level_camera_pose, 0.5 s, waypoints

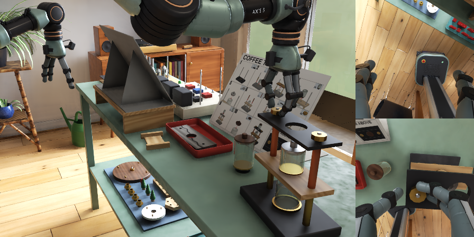R 241 279 818, 0 100 1, 40 1 -92, 30, tips 0 -28 145, 12 10 141, -12 28 147. L -426 332 1254, 0 100 0, 77 0 -64, 126, tips 0 75 145, 12 -74 147, -12 -74 147. Base. Camera 525, 0 36 93, 100 0 0
R560570455500600501540501408030t500500500i500500500m500500500 L394583564500600500577500436126t500500500i500500500m500500500 B500500500

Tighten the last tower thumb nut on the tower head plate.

R559571453499600500572500430043t500498500i500520505m500501499 L393583563500600500577500436126 B500500499
